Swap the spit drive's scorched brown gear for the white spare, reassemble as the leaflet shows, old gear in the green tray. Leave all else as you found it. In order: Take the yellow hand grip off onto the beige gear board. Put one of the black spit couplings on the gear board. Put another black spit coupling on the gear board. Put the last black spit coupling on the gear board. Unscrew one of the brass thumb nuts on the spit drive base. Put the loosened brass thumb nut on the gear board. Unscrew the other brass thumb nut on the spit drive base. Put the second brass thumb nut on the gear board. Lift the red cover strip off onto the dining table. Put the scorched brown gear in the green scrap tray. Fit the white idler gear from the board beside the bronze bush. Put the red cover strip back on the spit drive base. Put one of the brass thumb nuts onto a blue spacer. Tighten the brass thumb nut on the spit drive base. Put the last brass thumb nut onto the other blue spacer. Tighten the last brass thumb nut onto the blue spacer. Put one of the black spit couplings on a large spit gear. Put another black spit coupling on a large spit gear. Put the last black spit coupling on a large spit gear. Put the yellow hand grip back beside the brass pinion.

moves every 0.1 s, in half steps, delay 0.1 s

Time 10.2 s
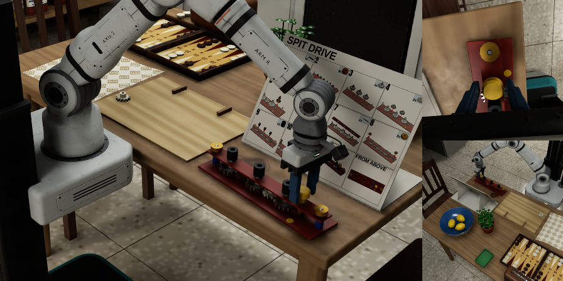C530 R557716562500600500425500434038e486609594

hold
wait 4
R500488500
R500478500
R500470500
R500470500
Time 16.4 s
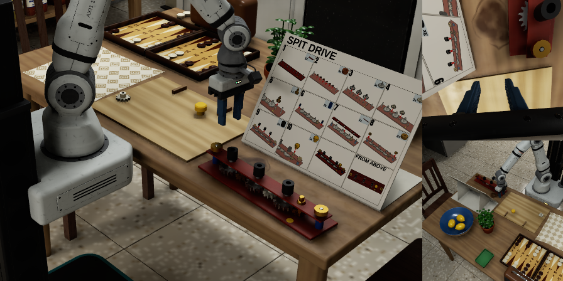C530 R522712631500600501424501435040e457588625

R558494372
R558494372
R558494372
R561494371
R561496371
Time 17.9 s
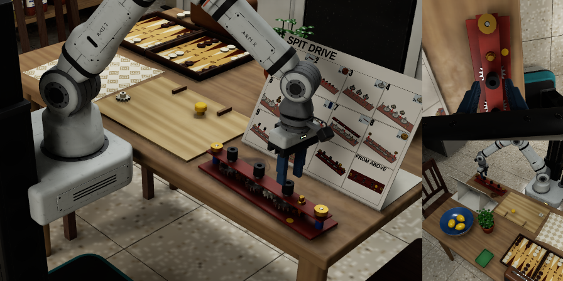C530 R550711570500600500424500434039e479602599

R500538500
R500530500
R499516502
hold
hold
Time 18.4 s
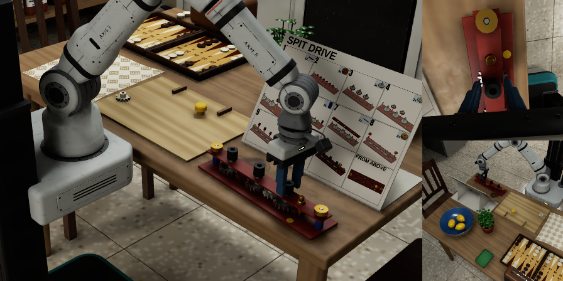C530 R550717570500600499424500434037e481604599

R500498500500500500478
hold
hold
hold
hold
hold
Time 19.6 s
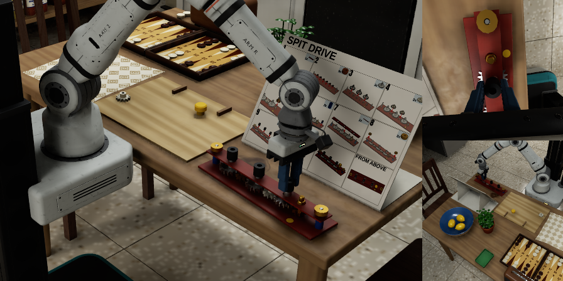C530 R550714570500600499424500434025e480603599

R500460500
R500444500
R500446500
R501464498
R500480500
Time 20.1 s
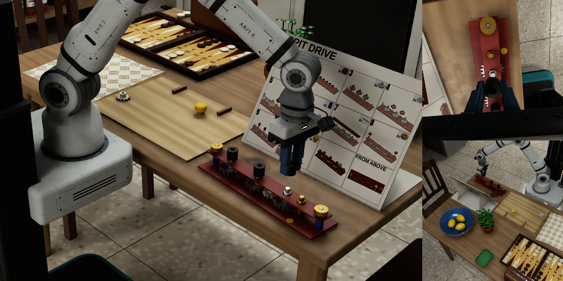C530 R550704570500600499425500434025e476600601

hold
hold
hold
R481506528
R462512559
R445514593
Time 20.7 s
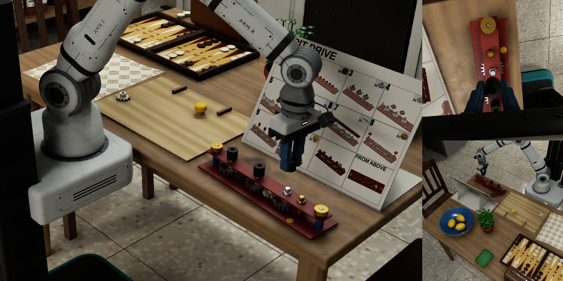C530 R548703574500600500424500434025e473597604

R434518608
R427520618
R426520619
R429520619
R429520619
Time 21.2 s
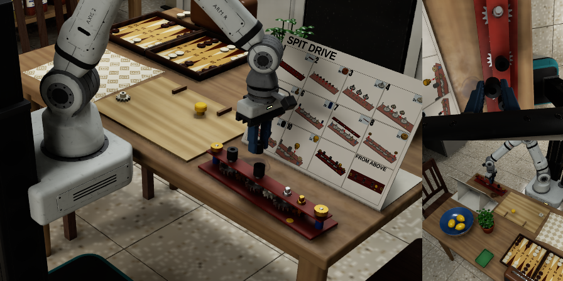C530 R531708602500600499424499434025e460590616

R426520619503500499500
R426520619
R428520620
R428522620
R428522620
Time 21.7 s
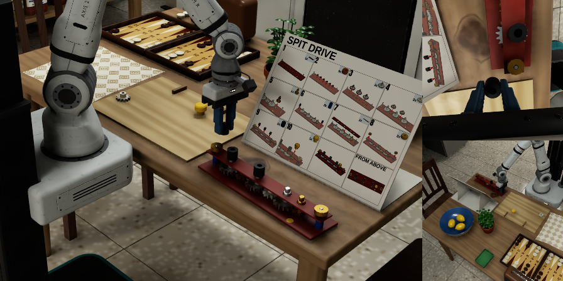C530 R514713629501600499424500434025e451587624

R428520620
R429520619
R432522613
R447530588
R465536558
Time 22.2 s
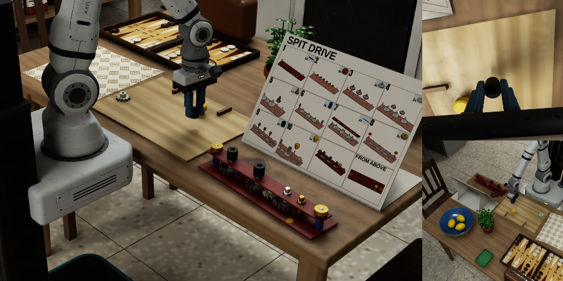C530 R494720661501600499425500434025e447586635

R483534527
R494528511
R502520501
R502514501
hold
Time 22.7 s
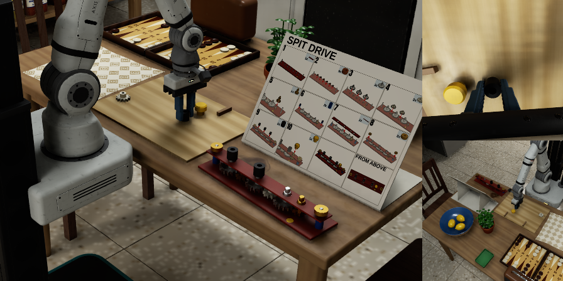C530 R491727666500600500424500435025e452589640

R500502500
hold
hold
R500502500500500500514
R500502500500500500512
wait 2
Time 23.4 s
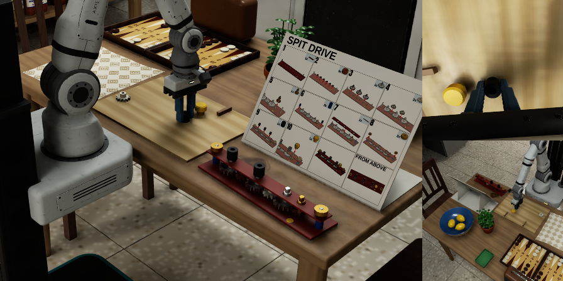C530 R491727666500600500424500435027e452588640

hold
hold
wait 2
R500478500
R505454496500500500504
R518438471
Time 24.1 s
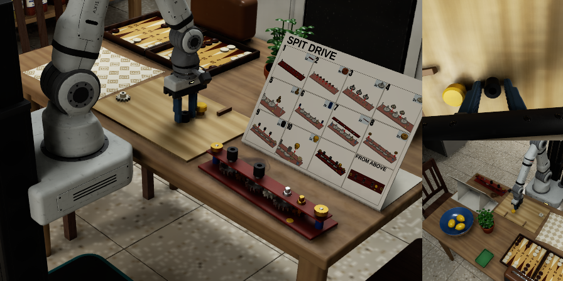C530 R491726666500600500424500435037e451588640

R533442441
R547456414
R556470398
R561482392
R562488390
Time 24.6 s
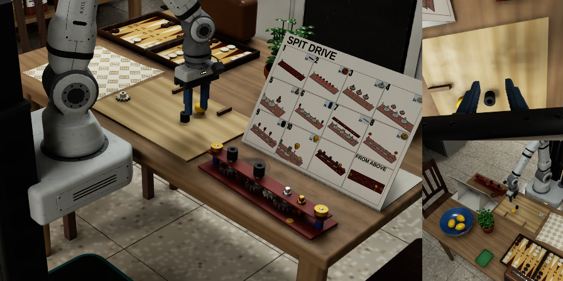C530 R500713651500600501424501435041e443585629

R563492388
R563494388
R561494388
R561494388
R563496388
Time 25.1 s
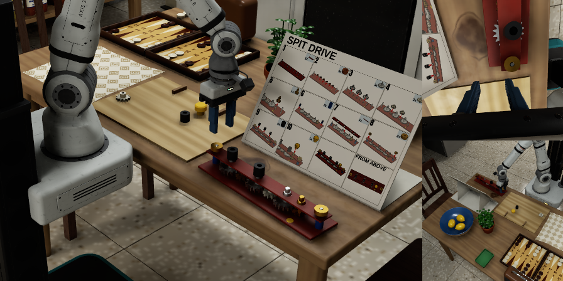C530 R517711620500600501424501435041e453587620

R563496388
R562498390
R559498396
R546504416
R533506441
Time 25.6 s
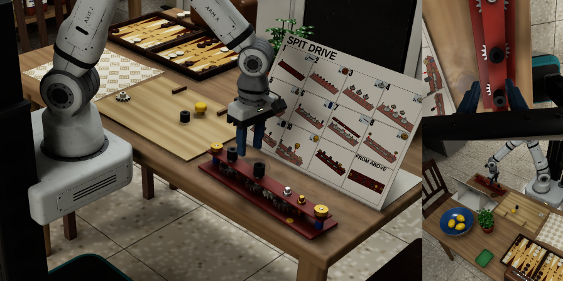C530 R531709595500600501424501435041e463591612

R516504470
R506502489
hold
hold
R502516501499500502497
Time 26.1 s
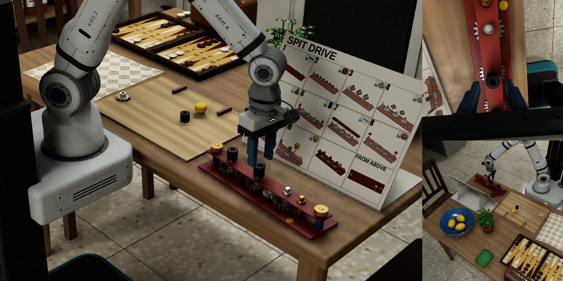C530 R535710587501600500424501434041e467593609

R500532500
R500538500500500500507
R498528499
R499514502
R500506500
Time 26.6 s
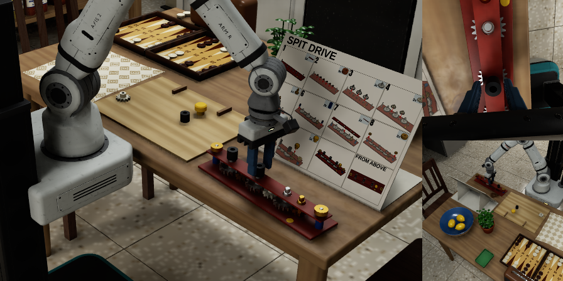C530 R535716587500600500425500434038e471595607

hold
R498500499500500500477
hold
hold
hold
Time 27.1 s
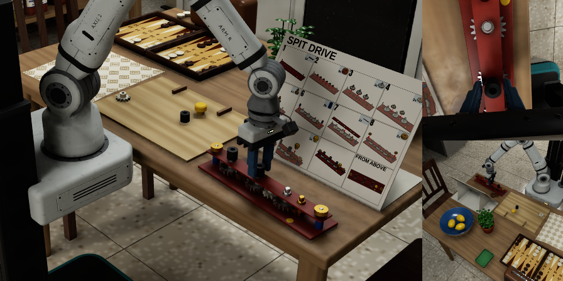C530 R535717587500600500425500434026e471596607

hold
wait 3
R500488500
R500478500
R502470501
R502468501
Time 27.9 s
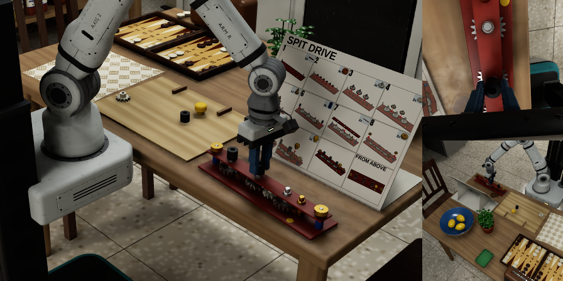C530 R535715587500600500425500434025e469594608

R500460500
R500446500
R500450500
R501464498
R500480500
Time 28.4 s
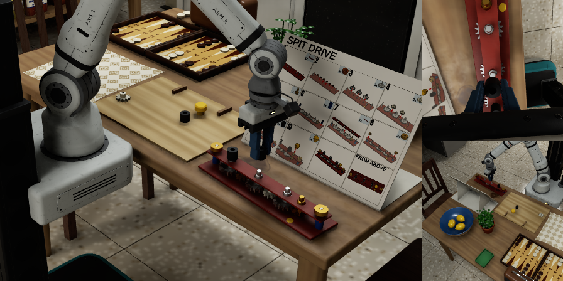C530 R535704587501600500425500434025e463592610

hold
hold
hold
R490508528
R479516561
